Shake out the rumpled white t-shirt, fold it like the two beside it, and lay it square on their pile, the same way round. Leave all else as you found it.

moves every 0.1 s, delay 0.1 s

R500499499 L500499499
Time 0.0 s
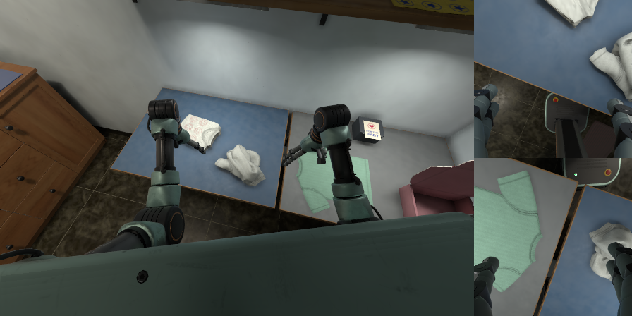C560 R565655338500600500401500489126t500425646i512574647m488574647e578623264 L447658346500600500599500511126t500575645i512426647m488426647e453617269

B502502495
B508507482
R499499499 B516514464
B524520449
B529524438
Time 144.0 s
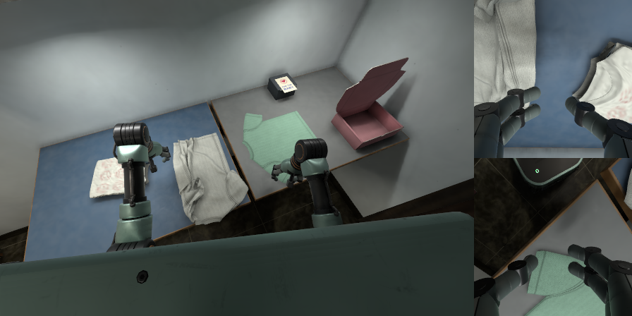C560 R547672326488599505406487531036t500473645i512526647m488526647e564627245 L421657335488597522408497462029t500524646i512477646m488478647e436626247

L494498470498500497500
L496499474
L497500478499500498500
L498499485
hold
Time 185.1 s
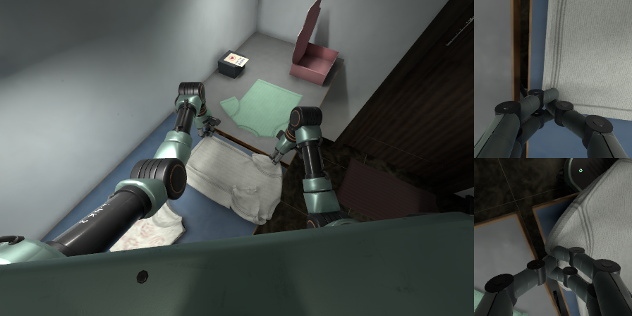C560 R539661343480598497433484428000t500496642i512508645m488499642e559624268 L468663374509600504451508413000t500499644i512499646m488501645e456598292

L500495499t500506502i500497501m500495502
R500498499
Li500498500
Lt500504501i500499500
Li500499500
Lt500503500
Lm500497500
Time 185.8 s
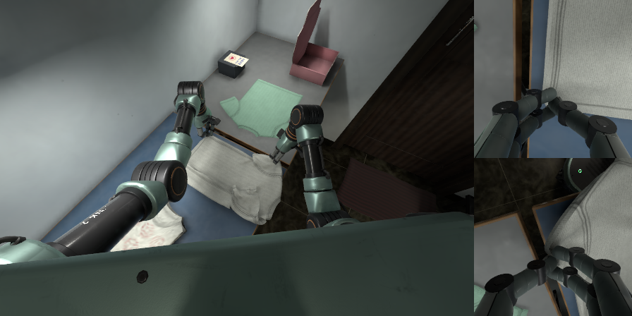C560 R539659343480598497433484428000t500496642i512507645m488499642e559624268 L468662374509599505451509413000t500503644i512497646m488498646e456599291

Lt500502500
Lt500501500i500500499m500498500
Li500501499
L499499498t500502500i500499500m500497501
L499501498500500502500t500509501i500493501m500490502
L498503497499500503500t500517502i500485501m500482502
L499504497498500504500t500519502i500483501m500482502
L498504497498500504500m500488500
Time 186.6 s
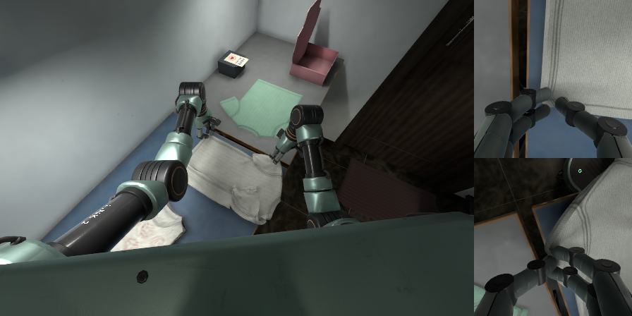C560 R539660343480598497433484428000t500496642i512507645m488499642e559624268 L468663373505600504451506413016t500518645i512485647m488484647e456598292

L498504498499500504500t500505500i500494500m500495500
L498504498499500503500
L499503498
L499502498t500499500
L499502498m500501500
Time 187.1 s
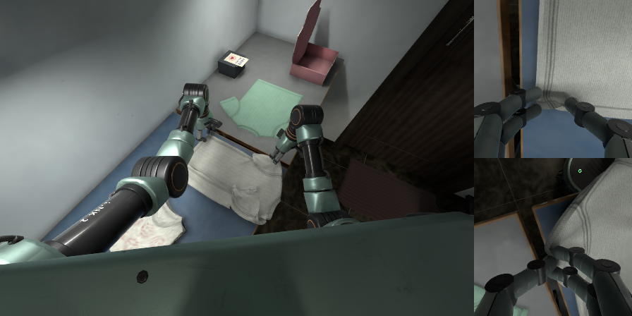C560 R539660343480598497433484428000t500496642i512507645m488499642e559624268 L467665373501600502451502413027t500523645i512479647m488479647e457596293

L499503499i500501500
L500502499
L500501499
hold
hold
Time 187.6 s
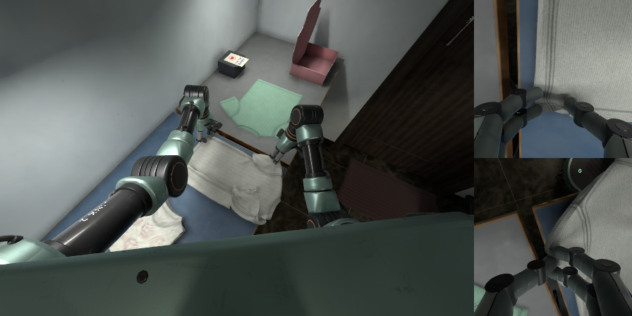C560 R539660343480598497433484428000t500496642i512507645m488499642e559624268 L467667373501600502451502413025t500522645i512480647m488480647e457596293

hold
L500501499502500499500
L500502499504500498500
L500502498
L500501498502500499500
Lt500499501
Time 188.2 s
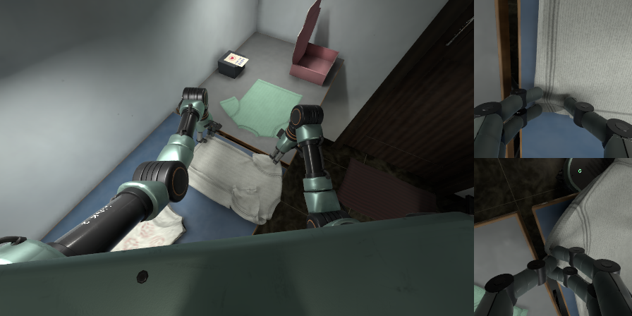C560 R539659343480598497433484428000t500496642i512507645m488499642e559624268 L467667373503600505451506413025t500522645i512480647m488480647e457599291

hold
hold
Lt500497499i500503499m500504499
Lt500492497i500507498m500508497
Lt500486495i500511497m500512496
Lt500483493i500514495m500514495
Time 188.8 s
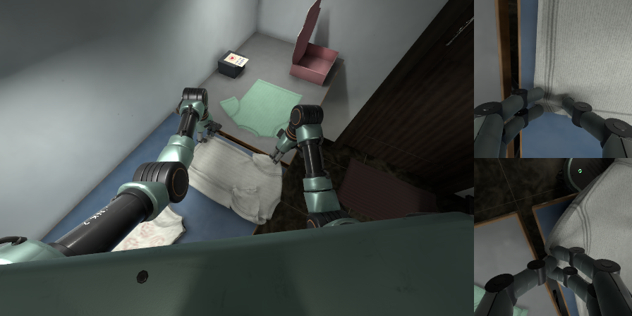C560 R539660343480598497433484428000t500496642i512507645m488499642e559624268 L467668373503600506451507413014t500516644i512484645m488485645e457599291

Lt500489496i500510497m500510497
Lt500496499i500505499m500505499
Lt500500501i500501501m500501501
Lt500501502i500500501
hold
Lt500500501i500501500
Lt500499500m500502500
Lt500498500i500503500m500503500
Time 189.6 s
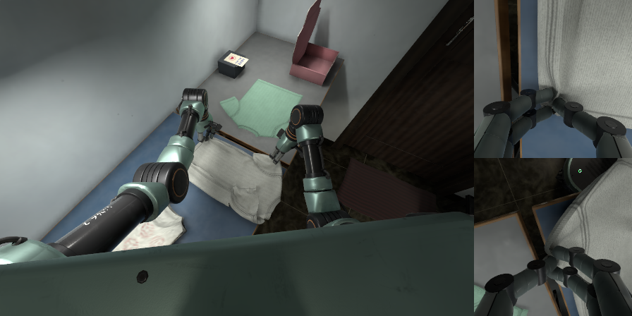C560 R539660343480598497433484428000t500496642i512507645m488499642e559624268 L467668373503600506451507413000t500507643i512493645m488493645e457599291

Lt500492497i500507498m500507498
Lt500488494i500511496m500511496
Lt500482490i500515493m500516493
Lt500481489i500515492m500516492
Lm500516492
Li500515493
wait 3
R499495497502499500500 L499498499t500481489
R498490496504499500500 L499496499
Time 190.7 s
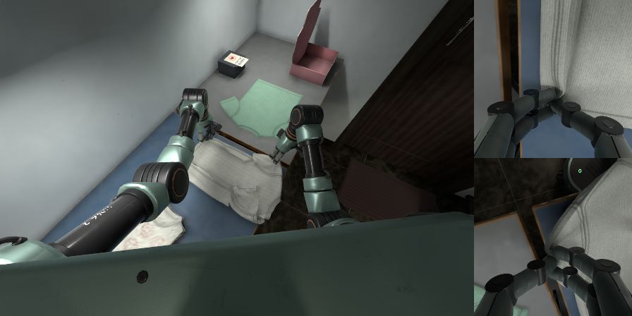C560 R539659342480598497433484427000t500496642i512507645m488499642e559624268 L467668373503600506451507413000t500506643i512495645m488494645e457599291

R497487494505499500500 L499494498500501499500
R496487493505498500500 L499493498
R496487492505498501500 L498493498500500498500
R495487492505499501500 L498493498
R495488490504499502500 L498493498501500498500
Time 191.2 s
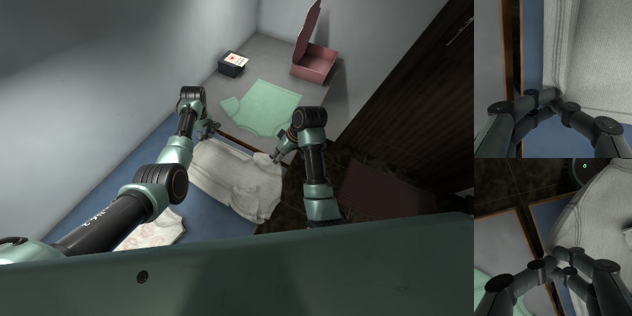C560 R537653340479598506435491425000t500496642i512507645m488499642e558625263 L467665373506600506451508413000t500506642i512495645m488494645e456600290

R494490489503499503500 L499493498501500498500
R493490487502499505500 L498493497501500498500
R491490486501500506500 L498493496500501497500
R491490484501500505500 L497493495500501497500
R489491483501500505500 L496492495501500497500
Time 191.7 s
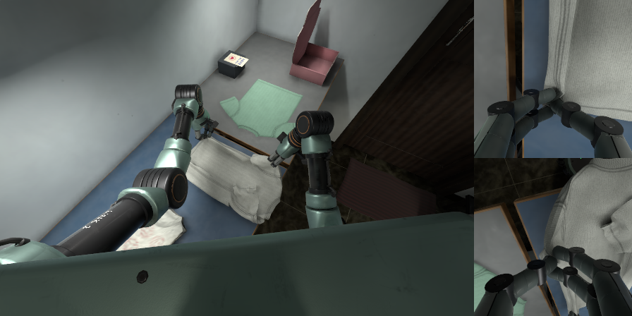C560 R533648333471595509436488424000t500496642i512507645m488499642e558626256 L466662372510599507450511414000t500506642i512495645m488494645e455603288

R488492482501500505500 L495493493501500497500
R487493481500500505500 L494495493501500496500
R488495481500500505500 L495497493501500496500
R488498482500499506500 L495498493500500497500
R488501482499499506500 L495499493500501497500
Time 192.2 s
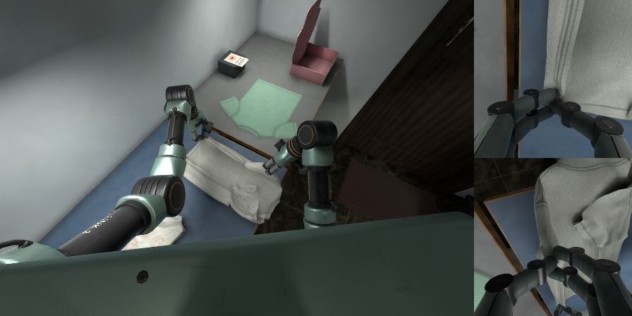C560 R527645324463592510438483423000t500496642i512507645m488499642e555627248 L464660369516598508451515414000t500506642i512495645m488494645e454607284

R488502482497499506500 L495500492501501496500
R488504482497499505500 L495501492501500496500
R489507482497499505500 L495500492501500497500
R489509482497499505500 L495500492500500497500
R490509484497499505500 L495501493500500497500
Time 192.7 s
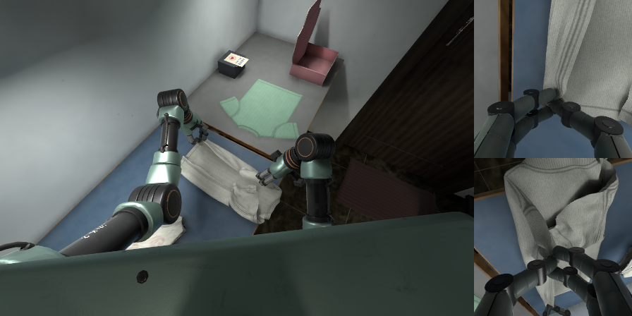C560 R521648315454589505441474424000t500496642i512507645m488499642e552627239 L462660365522597509452519415000t500506642i512495645m488494645e451610280

R490509485497499505500 L496502494501500497500
R491510487497499505500 L496502494501501497500
R492510488497499504500 L497502495
R494510489497499503500 L497503495500500498500
R494511491497499503500 L498504495500500498500
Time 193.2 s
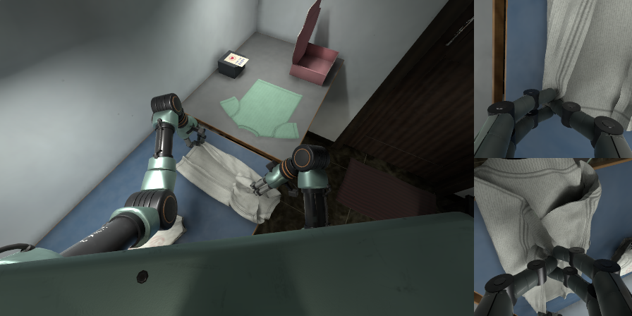C560 R516654309447585499445465424000t500496642i512507645m488499642e551626233 L460662363526596510452522415000t500506642i512495645m488494645e448613278

R495512492497499503500 L497503496501500498500
R495512493497499503500 L498504497
R496511494497500502500 L498504496500500498500
R497510495498500502500 L499504496
R497509495498500502500 L498503497500500499500
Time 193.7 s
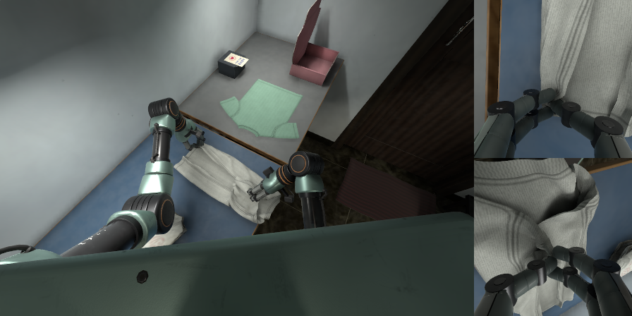C560 R514660306444582494447459426000t500496642i512507645m488499642e552626231 L459664361529595510453524415000t500506642i512495645m488494645e446614276

R498506497
hold
hold
R500499499
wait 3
L501499500
hold
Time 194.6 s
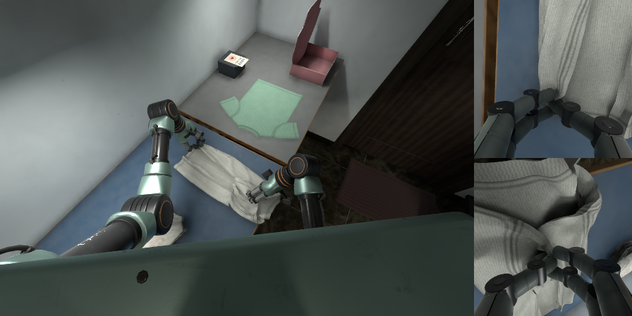C560 R513661305443582493448457426000t500496642i512507645m488499642e552626230 L459665361530595511453524415000t500506642i512495645m488494645e446614276

hold
hold
R500501498500499501500 L499500496
R499502497 L498501494
R499503496500500501500 L497502493
R498503497i500482492 L497501494
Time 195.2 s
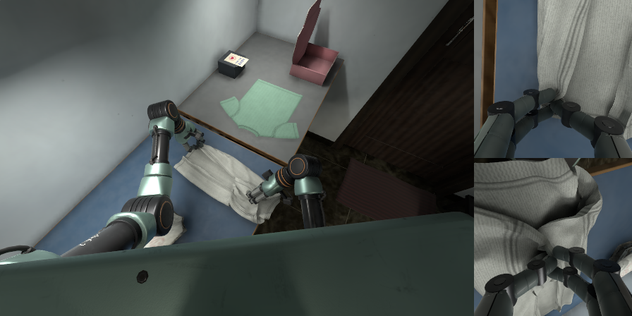C560 R513662304442581493449457426000t500496642i512507645m488499642e553625230 L458665360530595511453524415000t500506642i512495645m488494645e446615274

Rt500511493i500487494m500496498 L497501496t500487493i500510495m500511495
Rt500500499i500497499m500505503 Lt500498499i500500499m500502499
R500499499t500492503i500504501m500512504 L500500499t500506503i500494502m500495502
Rt500490503i500505501m500512504 Lt500508503i500493502m500494501
Rt500490504i500505502m500509503 Lt500508503i500493502m500494501
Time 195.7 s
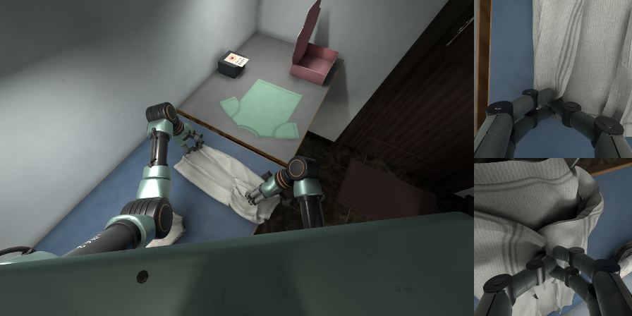C560 R513663304442581493449456426000t500492644i512509646m488506645e552625229 L457666359530595511453524415000t500509644i512492645m488492646e446616273

Rt500493501i500505500m500507501 Lt500507502i500494501m500494501
Lt500504500
Rt500499500i500502500 L500499499i500498500m500498500
hold
Rt500497500i500504500m500504500 Lt500503500i500497500m500497500
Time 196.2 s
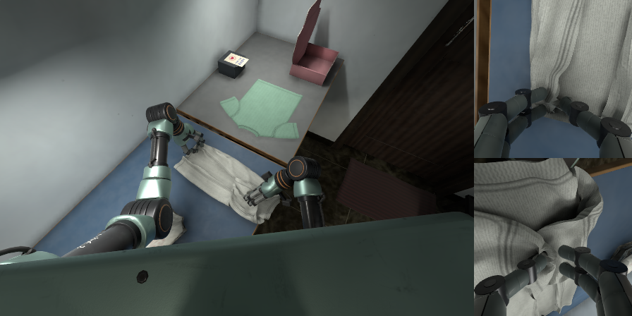C560 R513663304442581493449457426014t500484646i512515647m488515646e552625229 L457666359530595511453524415015t500517646i512485647m488485647e446616273

Rm500503500 L500498499
R500498499t500496500i500504500m500503500 L500497499t500503500i500496500m500496500
R501496499m500502500 L500496499
R502495500i500501500 L500495499
R504492500 L500492498
R505489501501500499500 L500489498
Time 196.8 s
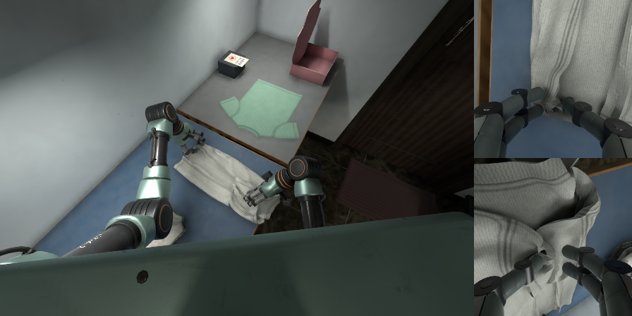C560 R513661304442581493449457426022t500480646i512519647m488519646e553625230 L457664359530595511453524415022t500520646i512481647m488481647e446616273

R507486501502501498500 L499487497
R508484501503501498500 L499484497
R509483501503501498500 L499483497
R510482501503500498500 L499482497
R510482501503500498500 L499482497
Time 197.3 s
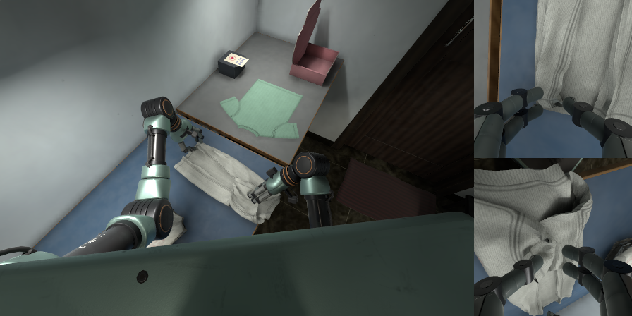C560 R517654305444583497446461425022t500480646i512519646m488519646e557626230 L457657358530595511453524415022t500520646i512481647m488481647e446616273

R509483501502501498500 L500484497
R507485501502501498500 L500486497
R506488501 L499488497
R503493500501500499500 L499492498
R501497500
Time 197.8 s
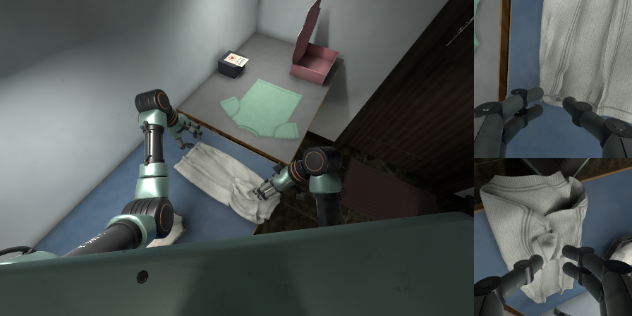C560 R521647306447585500444466424022t500480646i512519646m488519646e561626232 L457650357530595511453524415022t500520646i512481647m488481647e446615274

hold
R500499499
R500499499t500497500i500503500m500503500
R499501501500501501500
R497504504499502501500
R496506506498503500500
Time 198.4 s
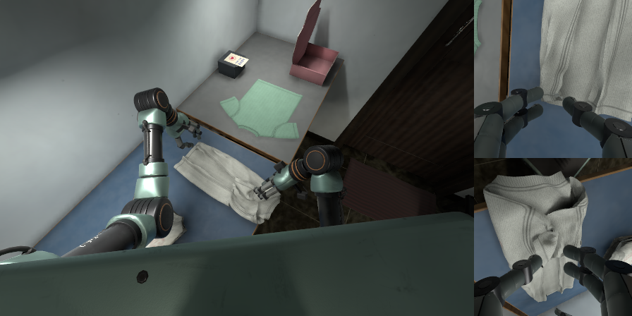C560 R521647307447585501444465425027t500477646i512521647m488521647e561626233 L457650357530595511453524415022t500520646i512481647m488481647e446615274

R494508508498503500500
R493510508498504501500
R493511507498504501500
R493513506498504501500
R493514506497505501500
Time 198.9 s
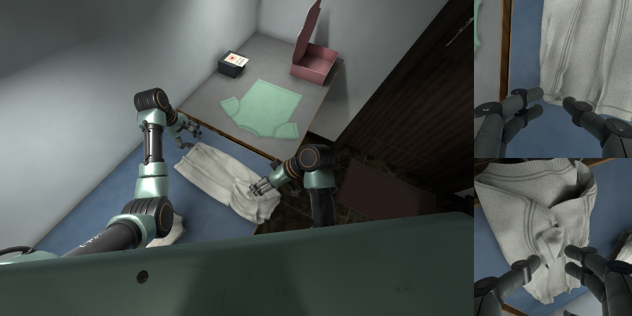C560 R518652311446584500440462430028t500477646i512522647m488522647e556626235 L456650357530595511453524415022t500520646i512481647m488481647e446615274

R493515505497505501500
R493514504497505501500
R494513502498504501500
R495512501498503500500
R496511500498503500500
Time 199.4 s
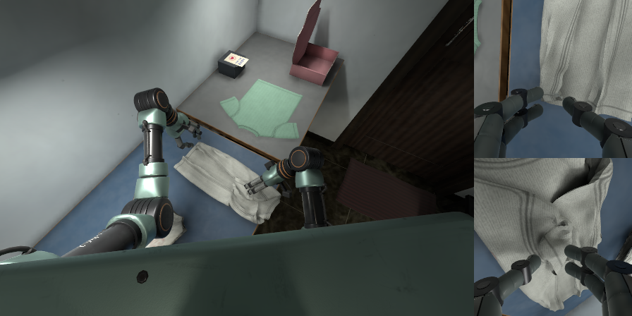C560 R514660313444583500435457437028t500477646i512522647m488522647e553626235 L457650357530595511453524415022t500520646i512481647m488481647e446615274

R497507501
R498504500
R499500499500501500500
R500499499
hold
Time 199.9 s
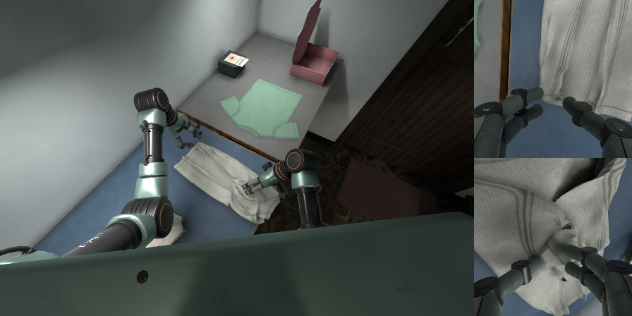C560 R513663314444583501434456439028t500477646i512522647m488522647e552626235 L457650357530595511453524415022t500520646i512481647m488481647e446615274

hold
hold
hold
R501499500
hold
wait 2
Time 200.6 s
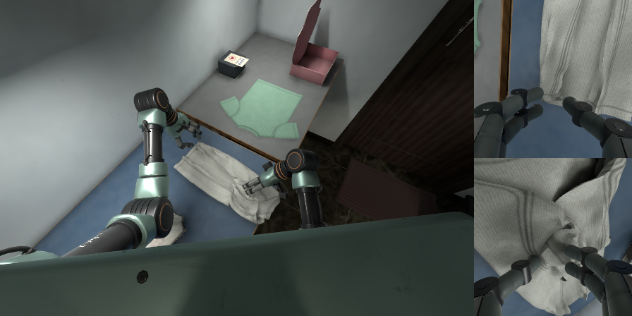C560 R514663314444583501434456440028t500477646i512522647m488522647e552626235 L457650357530595511453524415022t500520646i512481647m488481647e446615274

hold
R500500499t500501500
Rt500508498i500495499m500495499
R500501498t500516494i500488496m500488496
R500501498t500524489i500481493m500481493
R500501498t500521490i500482493m500482493
Ri500487496m500487496
R500500498t500511496
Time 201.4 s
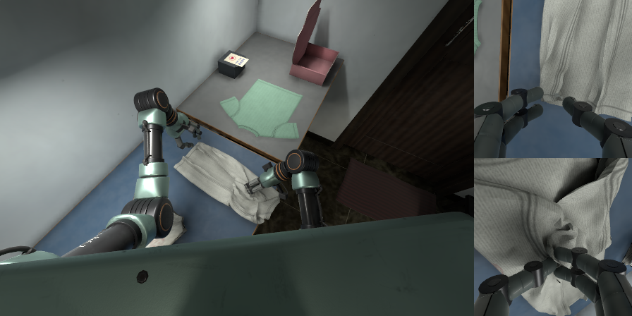C560 R513664314444583501434456440000t500496639i512508643m488507642e552626235 L457650357530595511453524415022t500520646i512481647m488481647e446615274

R500501498i500489496m500490497
Rt500513494i500488495m500489496
R501501499i500486494m500488495
Rt500514493
R500500498i500485494m500488495
